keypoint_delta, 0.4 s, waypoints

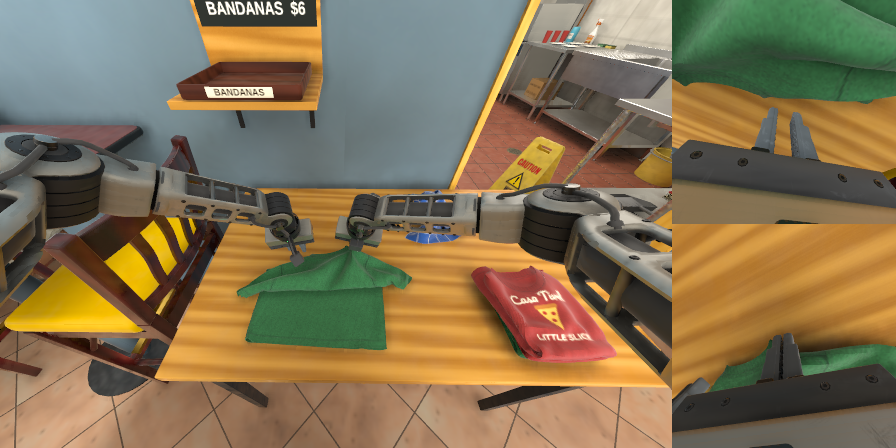R 53 501 419, -4 93 37, 98 12 -18, 2. L -107 502 403, 7 95 30, -98 11 -13, 18. Base. Head 0 45. Camera 551, 0 71 71, 100 0 0

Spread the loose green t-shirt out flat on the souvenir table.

R500500500505501499496500501 L501509495487508461516506469 B500500500
